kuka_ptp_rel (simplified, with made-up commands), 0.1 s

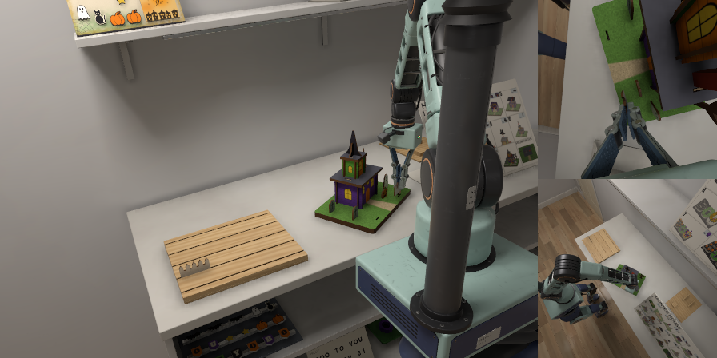R joints 30 34 -1 107 1 39 -148, 442 -240 62, 0 1 -100, 89 45 0, 3. Torso joints 390. Base. Camera -417 529 650, 83 -34 -44, -42 -90 -10

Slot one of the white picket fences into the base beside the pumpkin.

PTP_REL {A1 -0.03, A2 0.21, A3 0.02, A4 0.12, A5 -0.01, A6 -0.32, A7 0.06}
GRIP(0.0)
